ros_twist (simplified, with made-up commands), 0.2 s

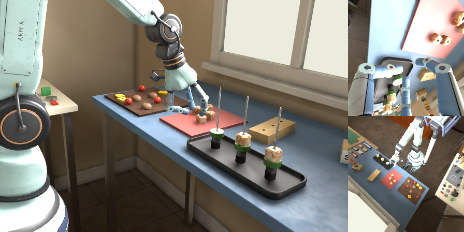R 402 91 93, 37 6 -93, 91 17 38, 38, tips 0 -16 133, 28 16 147, -28 16 146. Base. Camera 108 -740 405, 26 90 -35, 96 -27 3

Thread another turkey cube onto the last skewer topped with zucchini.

twist: {linear: {x: 0.111, y: 0.209, z: -0.007}, angular: {x: 0.00, y: -0.01, z: -0.22}}
gripper: {position: 0.038}
thumb: {thumb_x: 0.000, thumb_y: 0.000, thumb_z: 0.000}
index: {index_x: 0.000, index_y: 0.000, index_z: 0.000}
middle: {middle_x: 0.000, middle_y: 0.000, middle_z: 0.000}
cmd_vel: {linear: {x: 0.000, y: 0.000}, angular: {z: 0.00}}
